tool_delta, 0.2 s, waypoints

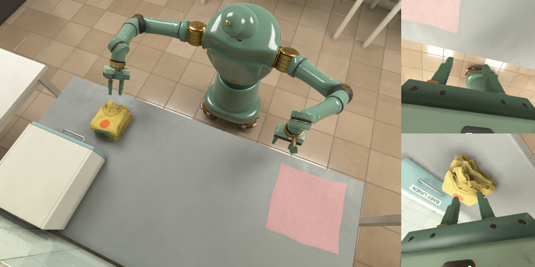R -434 936 618, -25 73 -63, 79 53 30, 36. L 341 951 351, -2 100 -5, -93 0 38, 60. Base. Camera 1060, -2 92 39, 100 2 0

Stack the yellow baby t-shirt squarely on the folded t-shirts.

R496496504493507516500 L500500500 B500500500
